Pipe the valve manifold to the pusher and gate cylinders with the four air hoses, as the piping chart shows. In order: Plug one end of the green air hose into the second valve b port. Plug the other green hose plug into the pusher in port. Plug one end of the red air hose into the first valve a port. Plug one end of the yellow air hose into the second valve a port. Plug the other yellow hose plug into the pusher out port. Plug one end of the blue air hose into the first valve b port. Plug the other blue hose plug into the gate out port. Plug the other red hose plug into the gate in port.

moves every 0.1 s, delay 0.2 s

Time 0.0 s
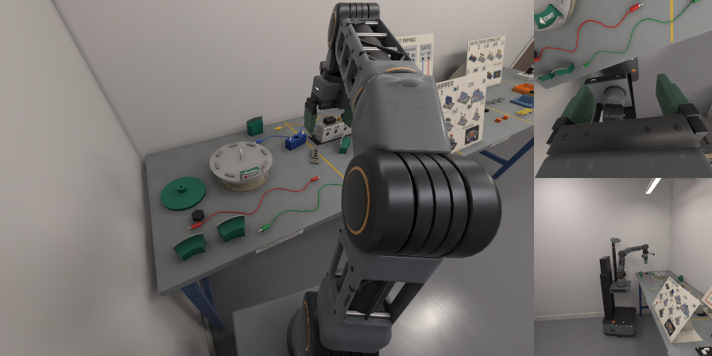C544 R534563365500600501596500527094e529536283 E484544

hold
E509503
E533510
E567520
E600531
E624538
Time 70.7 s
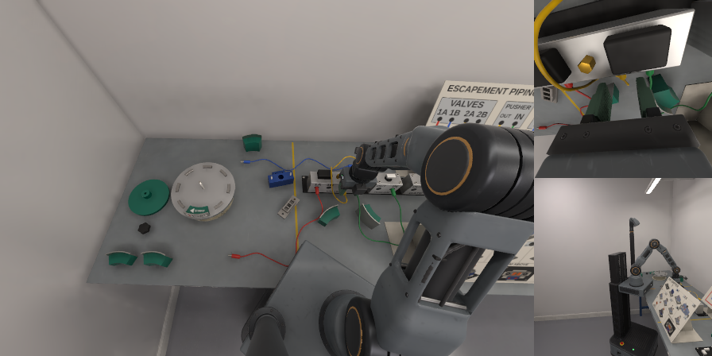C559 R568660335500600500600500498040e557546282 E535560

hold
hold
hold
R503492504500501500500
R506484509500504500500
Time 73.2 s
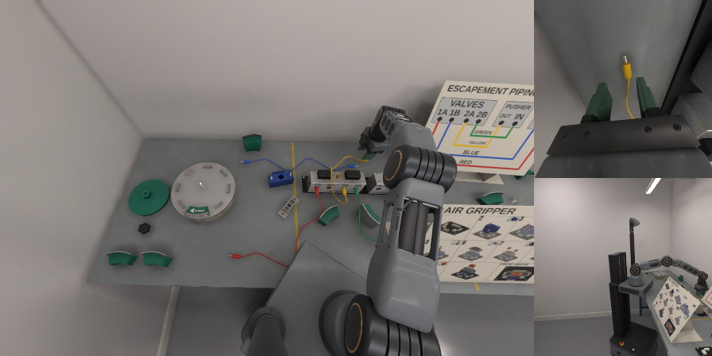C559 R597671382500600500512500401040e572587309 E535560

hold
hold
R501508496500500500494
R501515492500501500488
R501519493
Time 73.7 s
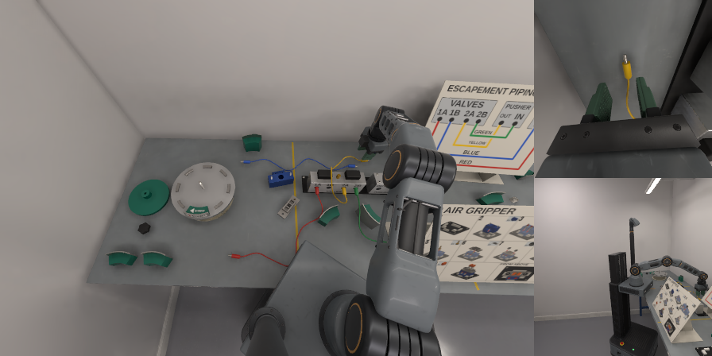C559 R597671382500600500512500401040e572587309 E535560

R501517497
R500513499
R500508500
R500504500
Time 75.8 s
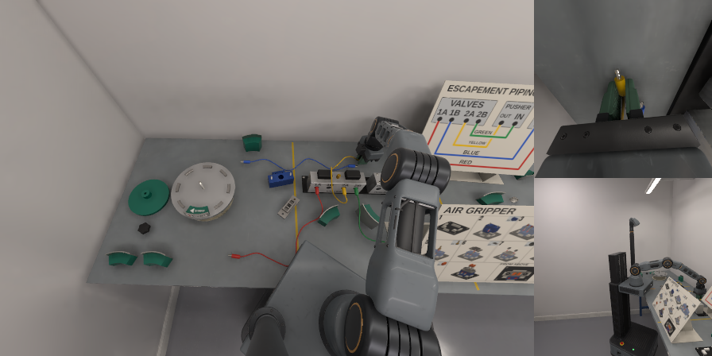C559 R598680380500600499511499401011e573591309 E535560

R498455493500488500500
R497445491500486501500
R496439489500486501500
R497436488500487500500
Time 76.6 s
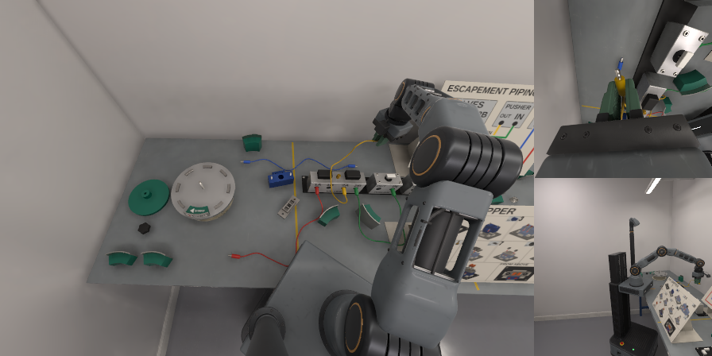C559 R595637372500600500542500409011e569563297 E535560

R493441474500484500500
R491450463499481501500
R490461453499478501500
R491480445500478500500
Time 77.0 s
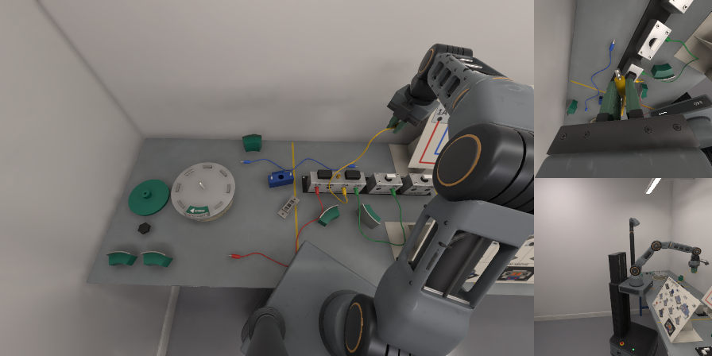C559 R593611363501600501561501421011e565550285 E535560

R496499442500479500500
R513520455499478500500
R532534474499478500500
R541544493499480500500
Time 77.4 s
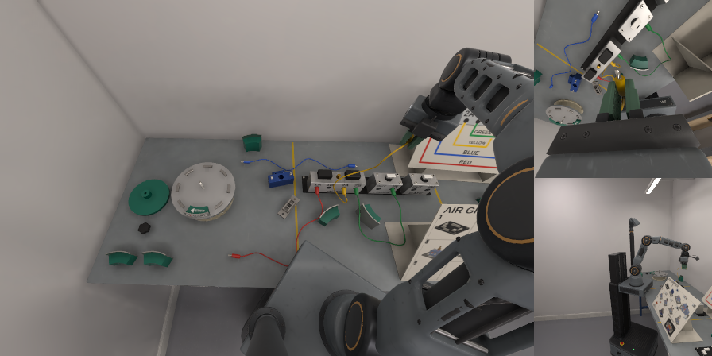C559 R591606340500600502583501444011e559537265 E535560

R540549503500483500500
R530555505500484500500
R518560503500483500500
R508563495500483499500
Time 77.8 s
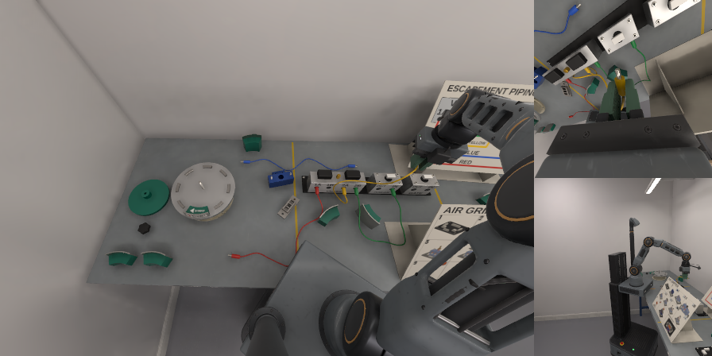C559 R606625337499600501595501470011e566540269 E535560

R502562487501484499500
R499555481501488500500
R499546479500492500500
R499532484
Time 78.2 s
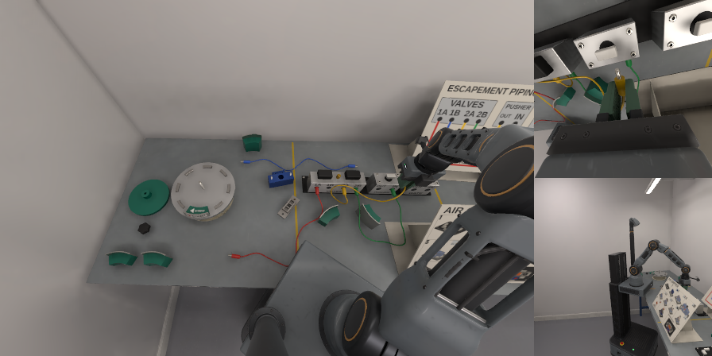C559 R610651334500600501600501494011e574547278 E535560

R499521491
R500511496
R500506498
hold
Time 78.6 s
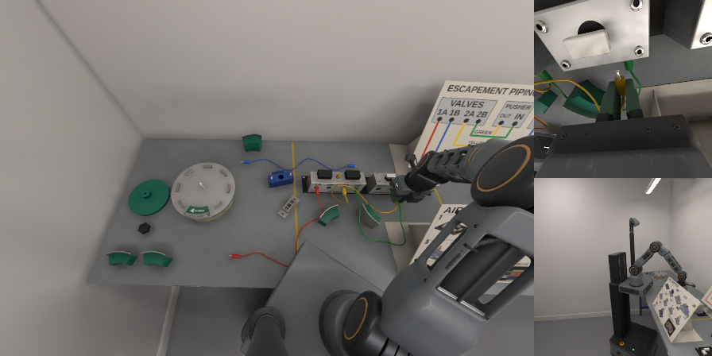C559 R609664328500600500600500499011e577551281 E535560

hold
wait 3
R494504500
R487508500
R482510500
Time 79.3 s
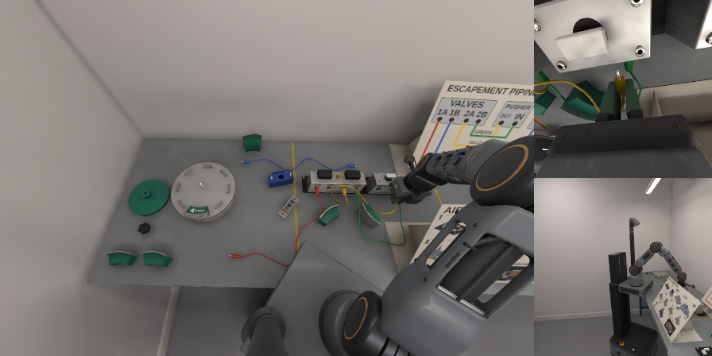C559 R609664328500600500600500498011e578552281 E535560

R481510500
R485508502
R491505505
R496503506
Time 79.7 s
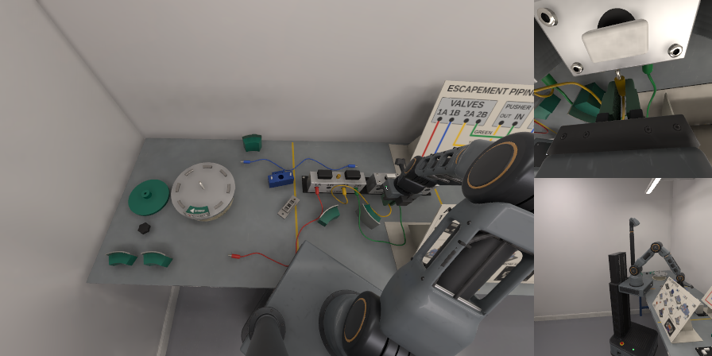C559 R603668328500600500600500498011e576552283 E535560

R499501506
R500500506
R500500506
R500500506
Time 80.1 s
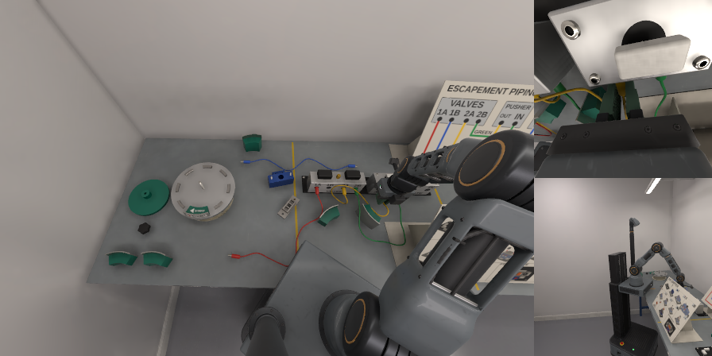C559 R600670330500600500600500498011e575553285 E535560

R501500507
hold
R501500505501500499500
hold
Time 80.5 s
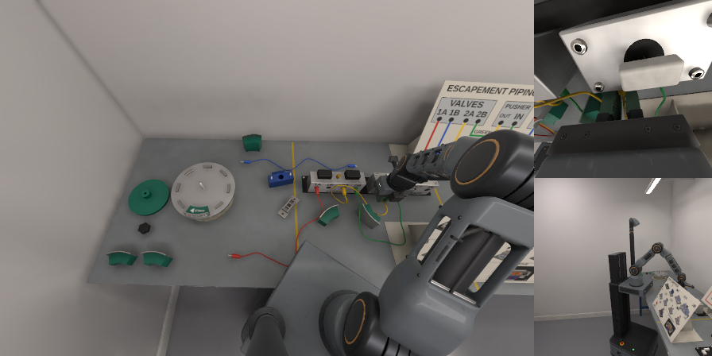C559 R600670333499600500600501498011e575554286 E535560

hold
R500500506
R500500510
R501500513
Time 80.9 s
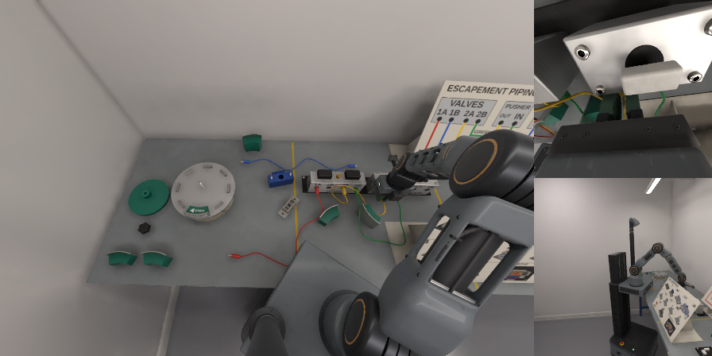C559 R600670333500600500600500499011e575554287 E535560

R501500514
R500500511
R500500509
R500500506
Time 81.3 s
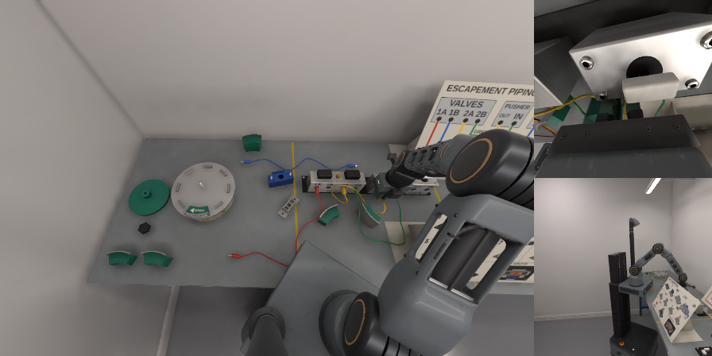C559 R600670335500600499600500498011e575555288 E535560

R500500502
R500500500
R500500499
R500500498
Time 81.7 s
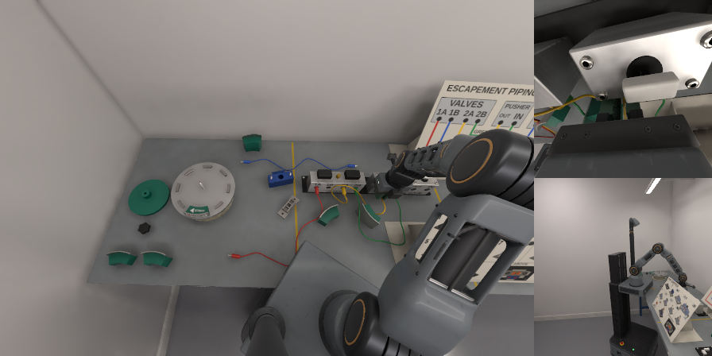C559 R600670335500600500600500498011e574555287 E535560

hold
hold
R500500501
R500500502500500500513
hold
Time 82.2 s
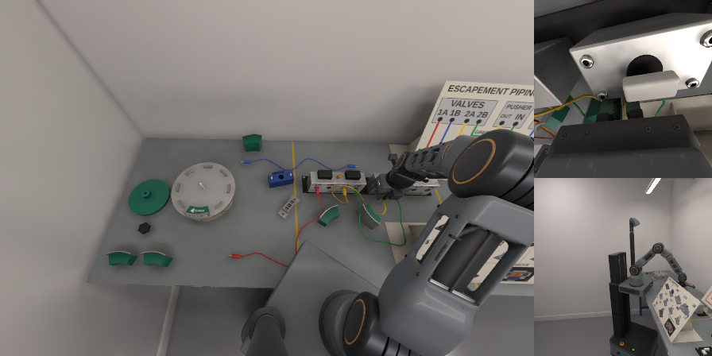C559 R600670334500600501600500498011e575555287 E535560

R500500502
hold
hold
hold
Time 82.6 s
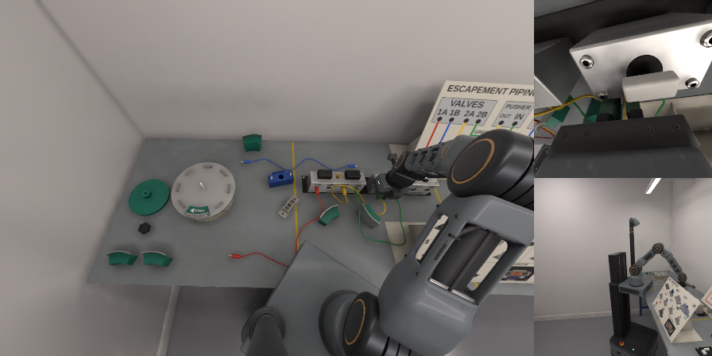C559 R600670335500600500600500498011e575555287 E535560

R500499500500500500513
R500493499
R500485497500500500507
R500476496
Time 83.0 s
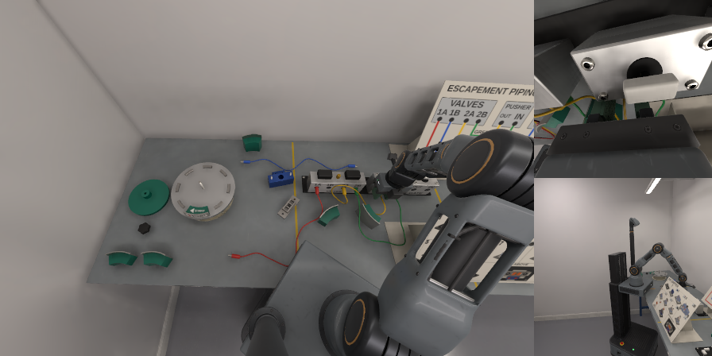C559 R600670335500600501600500498033e575555287 E535560

R500472497
R500476499
R500483499
R500491500
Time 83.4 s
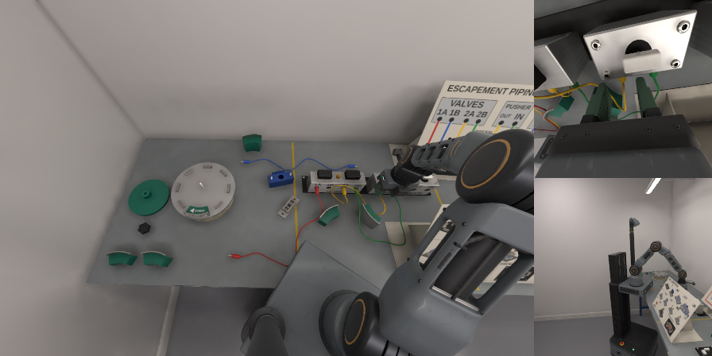C559 R600661334500600501600500498040e572550282 E535560

hold
hold
hold
R492495503500499500500
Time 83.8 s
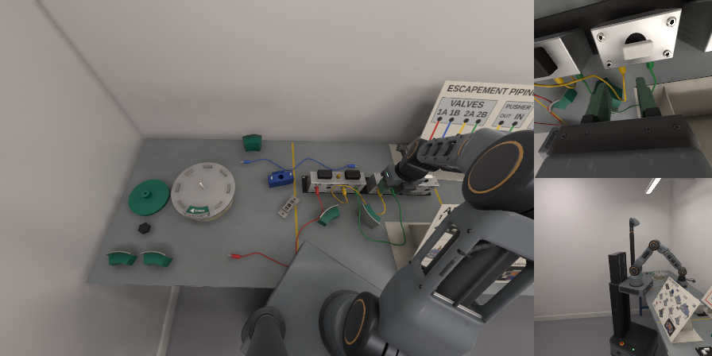C559 R600656334500600501600500498040e571548280 E535560

R482489506500497500500
R471485510500490500500
R462484514500483500500
R452486517500479501500
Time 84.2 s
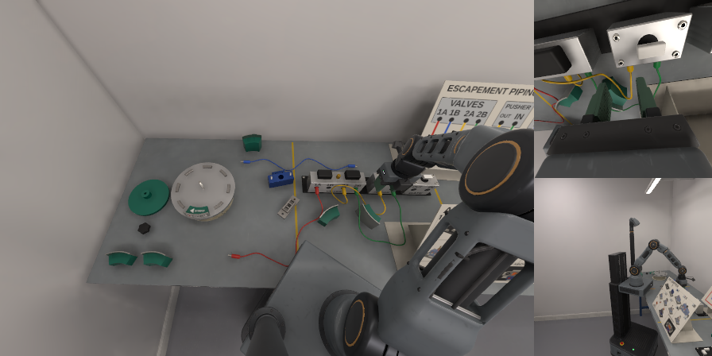C559 R595653336500600501600500502040e569546279 E535560

R445489519500478501500
R443494520500479500500
R443498521500480500500
R442502521500480501500
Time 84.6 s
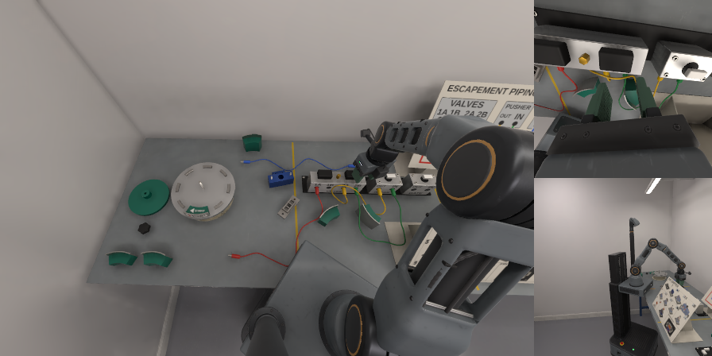C559 R574648343500600500595500532040e560544279 E535560

R441504521500479501500
R441505521500479501500
R442505521500479501500
R442506521500479500500
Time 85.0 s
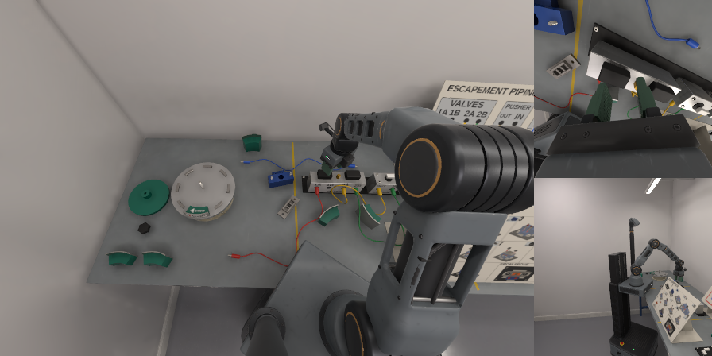C559 R549648352500600500581500559040e550546284 E535560

R442508521500479500500
R442511520500479501500
R444514521501478501500
R444517521501477501500
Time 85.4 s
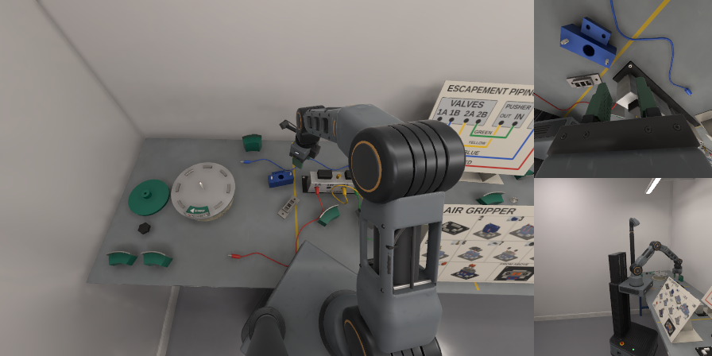C559 R524651360500600500559500581040e539553291 E535560

R444520520500477501500
R446523519500477500500
R448525519501478500500
R452525518501481501500
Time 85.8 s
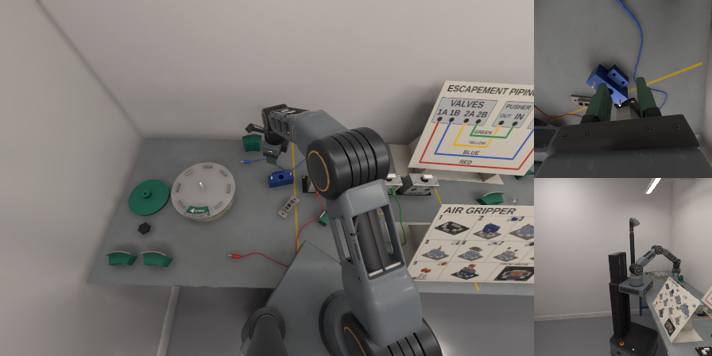C559 R500658368500600499528501596040e527565298 E535560

R459523515500485501500
R470517511500491501500
R481511508
R490506505
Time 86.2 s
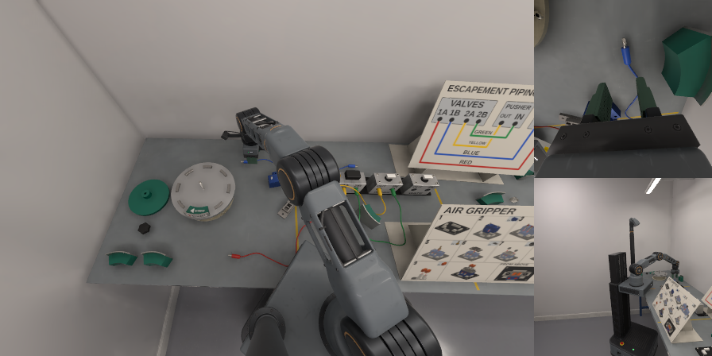C559 R480668375500600499503501600040e516585304 E535560

R496504503
hold
hold
hold
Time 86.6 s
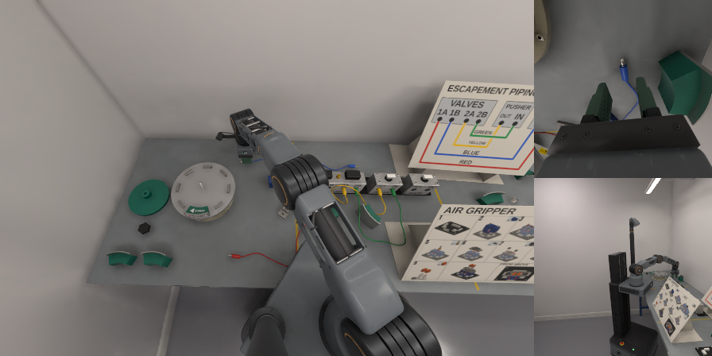C559 R476671377499600500502500600040e513593305 E535560

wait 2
R502508501500501499494
R503516502500501499488
R503519502
R502517501
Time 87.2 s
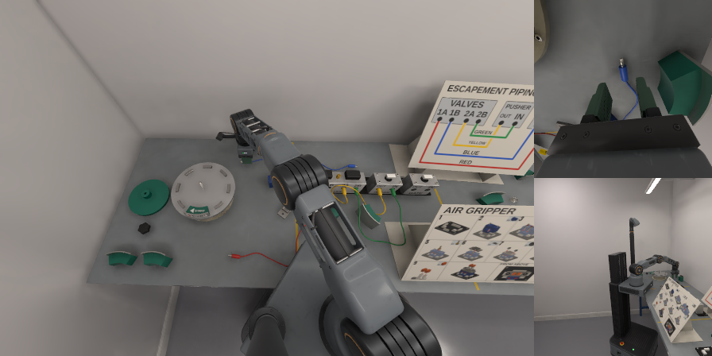C559 R476672377500600500502500600040e513594306 E535560

R501512500
R500508500
R500505500
R500504500
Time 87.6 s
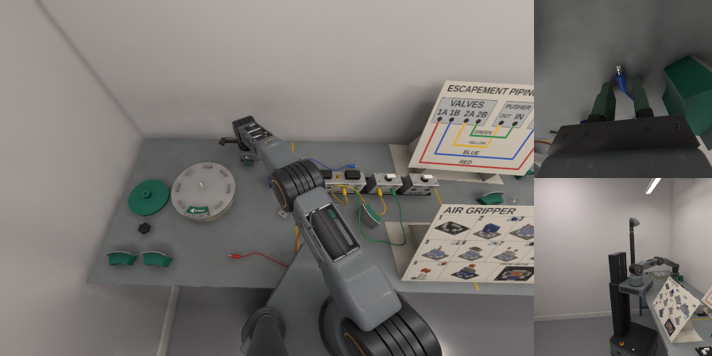C559 R477679377500600500503500600028e513600307 E535560

R500503500
R500503500
R500502500
hold
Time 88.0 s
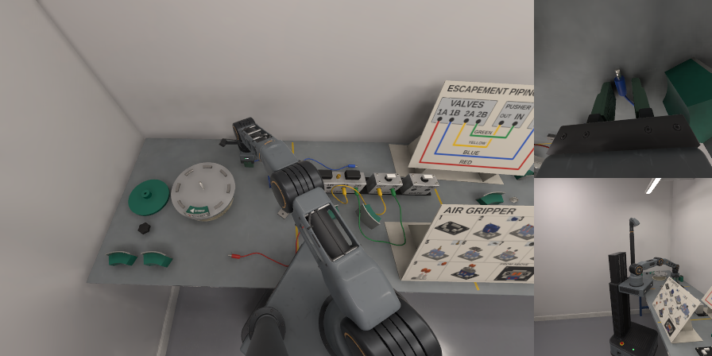C559 R477681378500600500503500600028e513601307 E535560

hold
R500501500500500500494
R500499500500500500472
hold
hold
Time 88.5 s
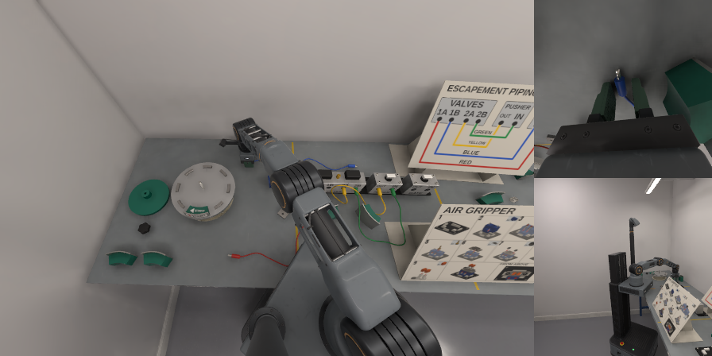C559 R477681378500600500503500600028e513601307 E535560

hold
hold
hold
hold
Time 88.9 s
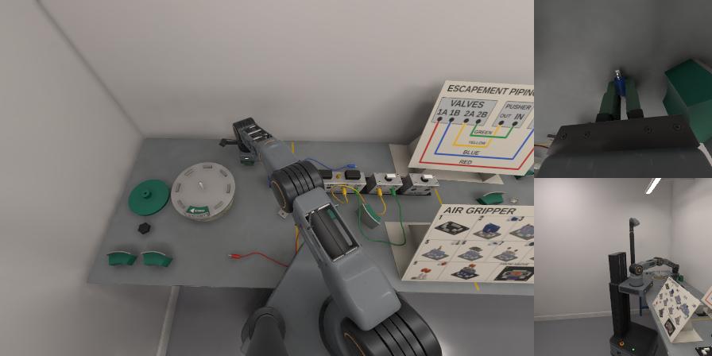C559 R477681378500600500503500600012e513601307 E535560

hold
R501490500503500501500
R503479500504501502500
R508465499501506500500
R513457498497511498500
R517448497496515499500
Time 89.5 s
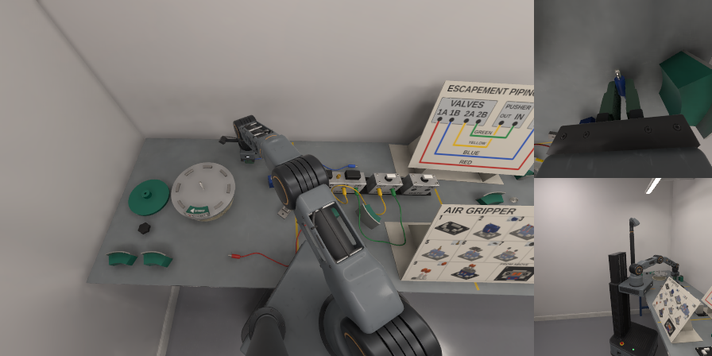C559 R478675378498600504504496600012e513594306 E535560

R522443495498517500500
R528443492499520500500
R532447487499523499500
R537453480499523499500
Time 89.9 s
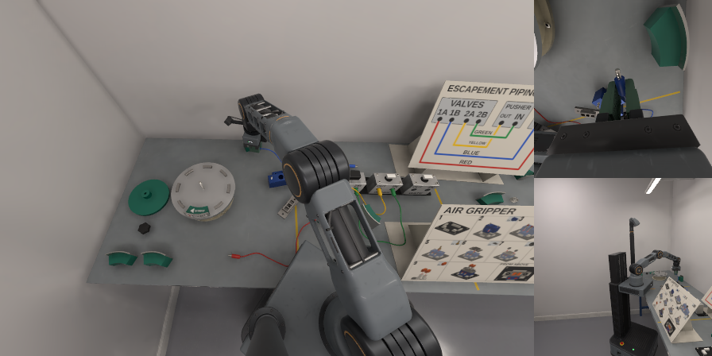C559 R486652376500600501527500596012e518579303 E535560

R541458474500522499500
R544463469500520500500
R544467466499518500500
R545471464499517499500
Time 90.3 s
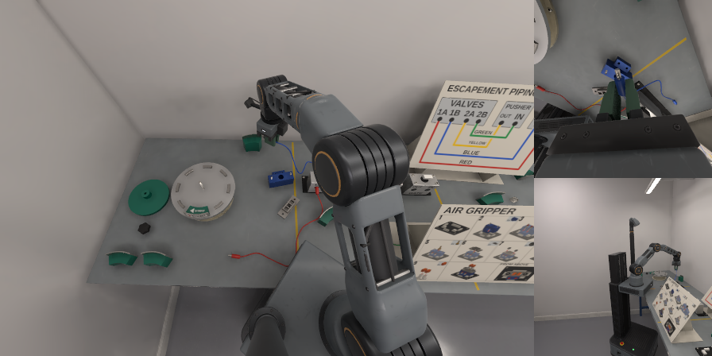C559 R502633367500600501557499582012e527558293 E535560

R547475462499517499500
R548482461499519500500
R549490460499522500500
R548504462499525499500
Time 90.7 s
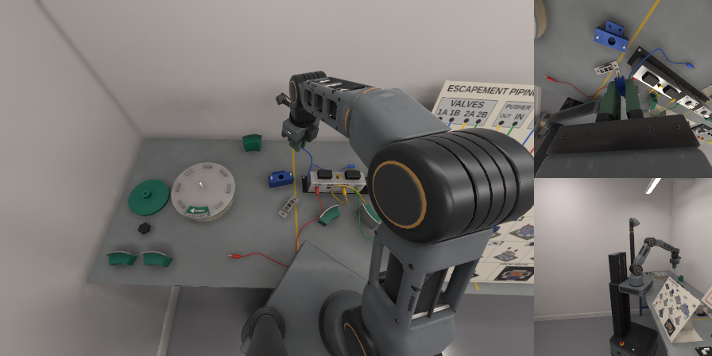C559 R522622352500600500576500565012e538542277 E535560

R545520465499527499500
R536538474499526499500
R527551482500524500500
R520558487500519500500
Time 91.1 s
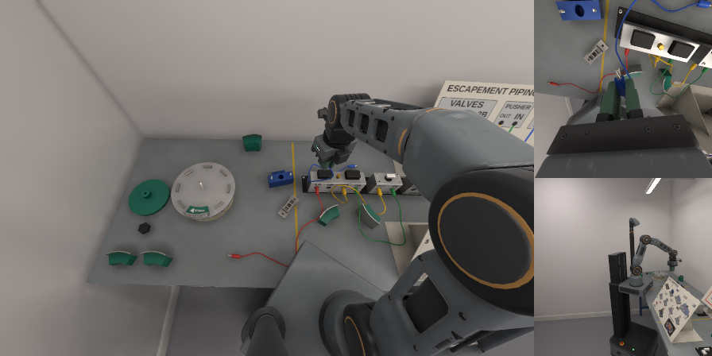C559 R541626337500600500594500533012e546535263 E535560

R517559489500515499500
R514553491500513499500
R512545493500512500500
R509532495500507500500
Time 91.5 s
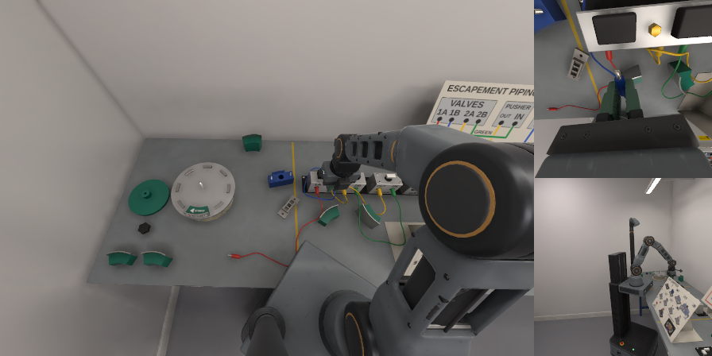C559 R550651331500600499600500507012e548539271 E535560

R506520497
R503510498
R502505499
R501502500
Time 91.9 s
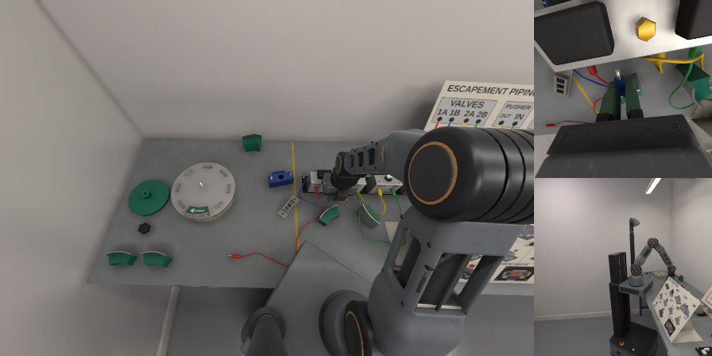C559 R553663330500600499600500498012e550544280 E535560

hold
hold
hold
hold
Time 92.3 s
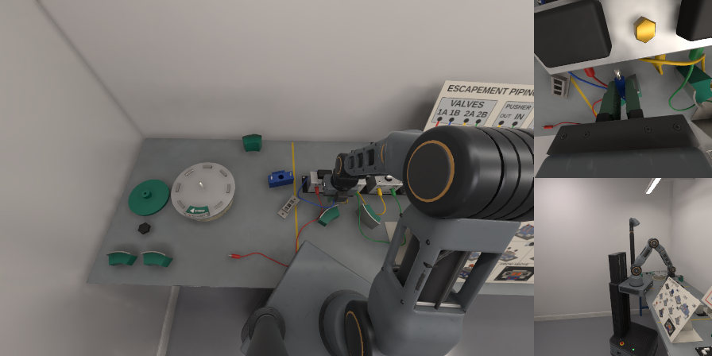C559 R554664329500600499600500498012e551545281 E535560

hold
hold
hold
hold
R501506502501501500500
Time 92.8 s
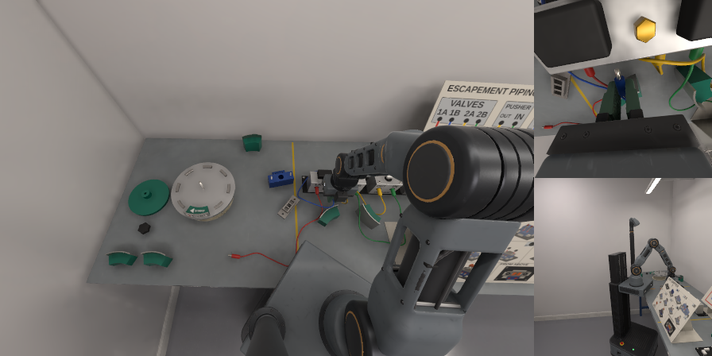C559 R553664329500600499600500499012e551545281 E535560

R501512505
R501514505
R500513503
R500508501
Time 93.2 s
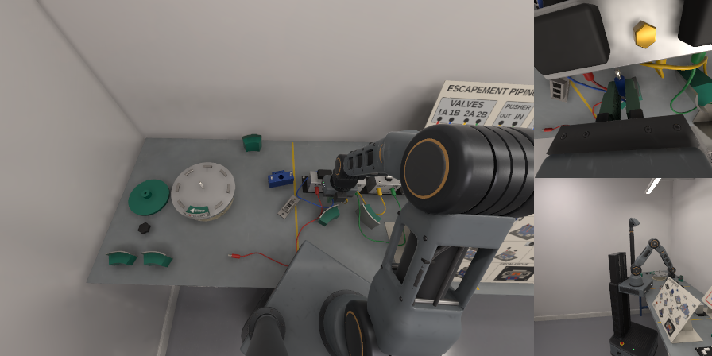C559 R554666330500600500600500498012e551546284 E535560

R500503502
R500500505
R500500506
R500500507
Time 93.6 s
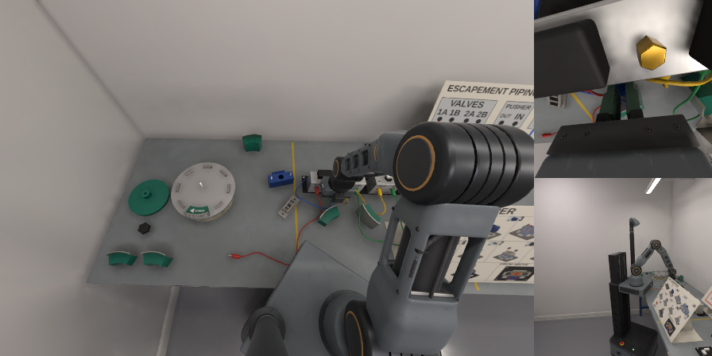C559 R554670332500600500600500498012e551548286 E535560

R501500507
R501500507
hold
hold
